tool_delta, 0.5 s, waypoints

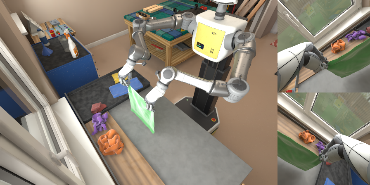R -131 743 802, 0 100 0, -80 0 -60, 0, tips 17 44 136, 26 53 135, 6 51 136, -11 52 131. L 22 742 597, 0 100 0, 80 0 60, 0, tips 17 -43 135, 26 -54 136, 7 -54 136, -11 -51 132. Base. Camera 1061, -5 72 70, 100 7 0

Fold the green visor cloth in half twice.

R500476539499500500500t503525490i496488495m500494497 L498524538t503476491i495514494m499507496 B500500500
